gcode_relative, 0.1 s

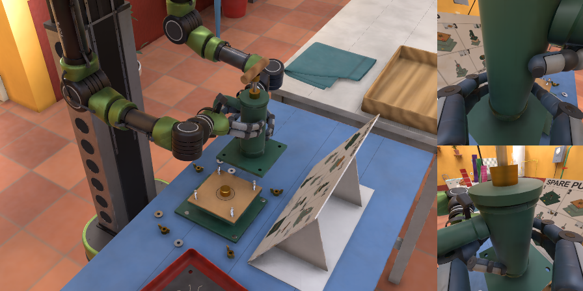R 463 -14 997, 48 84 -26, 87 -50 0, 63, tips 0 -40 145, 12 40 147, -12 40 147. L 462 -1 937, 53 -81 -26, -84 -55 0, 63, tips 0 40 145, 12 -40 147, -12 -39 147. Base. Camera 936 -885 1737, -42 64 -64, 84 54 -1

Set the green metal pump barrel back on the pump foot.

T1 G91 G1 X0.0 Y0.0 Z0.0 A0.0 B0.0 C0.0 S48.1
T2 G91 G1 X0.0 Y-0.3 Z0.0 A0.0 B0.0 C0.0 S48.6
M100 (base) 1.2 -27.2 0.1
